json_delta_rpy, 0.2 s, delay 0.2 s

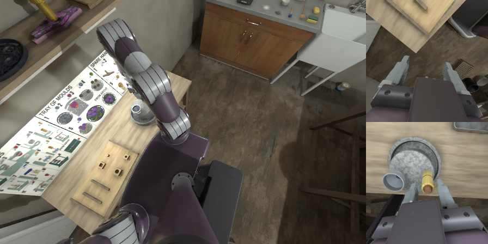R 417 -375 208, 1 0 -100, 18 -98 0, 46. L 278 422 184, 0 0 -100, -88 -47 0, 80. Base. Camera -35 -52 910, 14 -33 -93, -92 -39 0

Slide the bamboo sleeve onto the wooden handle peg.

{"right": {"position": {"x": -24.7, "y": 1.8, "z": 14.0}}, "left": {"position": {"x": -0.6, "y": 0.2, "z": 0.1}}}
